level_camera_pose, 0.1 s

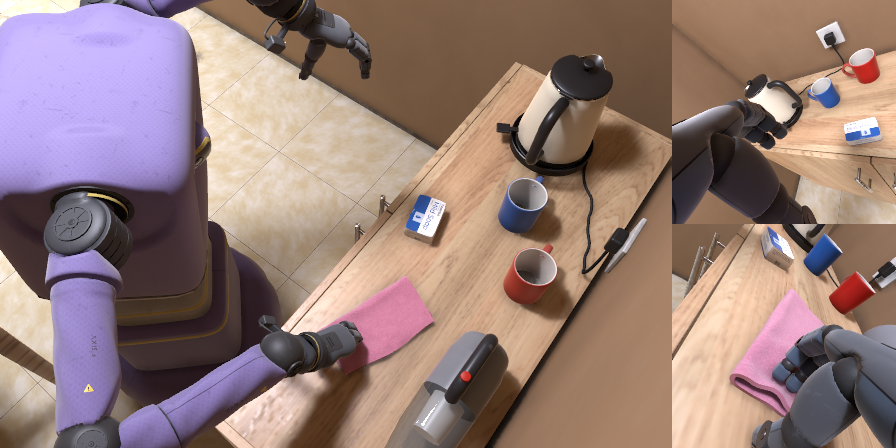R -19 1064 344, 1 100 1, 87 -2 50, 41, tips 16 6 105, 26 63 106, 7 63 106. L -14 734 719, 0 100 0, -99 0 -11, 83, tips 17 11 104, 26 -92 107, 7 -92 107. Camera 1081, -1 87 50, 100 2 0
R495766336501600501587498550041t500500500i500500500m500500500 L496684430500600500401500489083t500500500i500500500m500500500

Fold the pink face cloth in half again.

R492767341500600500593500536042t500499500i500502501m500502501 L496683430
